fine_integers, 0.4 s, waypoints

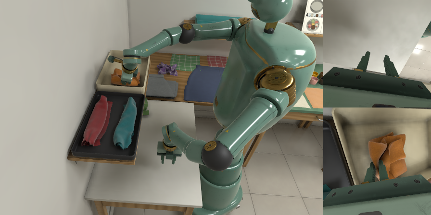R 611 -49 363, 27 -38 -89, 0 -92 39, 11. L 368 235 113, 0 0 -100, -100 0 0, 41. Base. Camera 423 851 1028, -1 -74 -68, -100 -4 5
61077,-4909,36345,27160,739,3730,1131,36800,23526,11326,22232,-22130,18,4051,0,0,0

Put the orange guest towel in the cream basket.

60960,-4688,36422,27168,709,3838,3606,36810,23520,11306,22232,-22128,19,4051,19,0,1
